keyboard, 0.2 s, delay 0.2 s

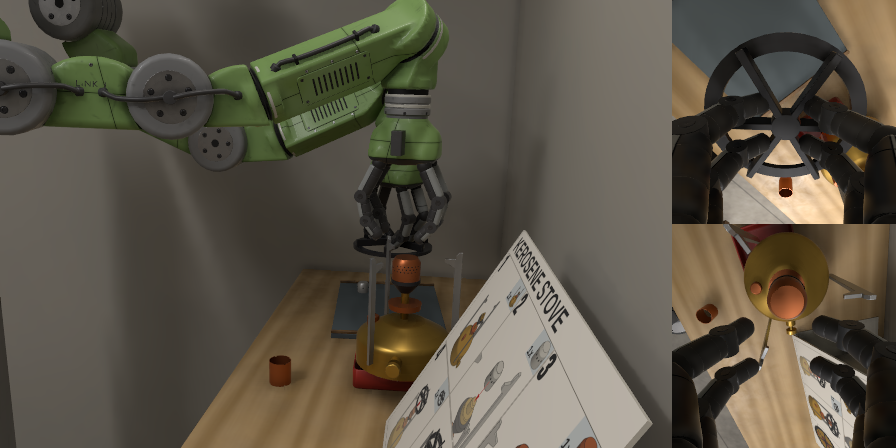R 92 191 816, -1 100 -1, 94 1 -33, 43, tips 18 -30 146, 18 29 147, -18 29 147, -18 -29 147. L 100 255 1021, 0 100 -1, 71 0 -70, 23, tips 17 21 145, 18 -18 145, -18 -18 145, -18 20 146. Base. Camera 427, 0 22 97, 100 -2 0

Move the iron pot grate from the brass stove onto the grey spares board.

R> d1 w2 L> f40 w19 x14
